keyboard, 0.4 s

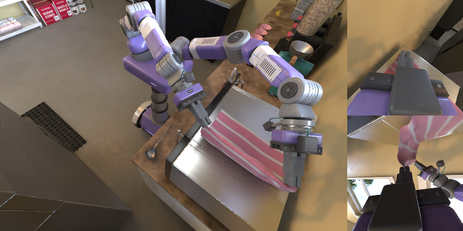R 126 420 248, 53 32 -78, 82 1 57, 2. L 320 397 74, -7 52 -85, -100 1 9, 2. Camera 825, 5 84 54, 100 -6 0

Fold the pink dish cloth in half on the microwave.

R> d26 r13 w26 i4 q3 j3 z2 L> d29 r17 w32 i4 e4 l1
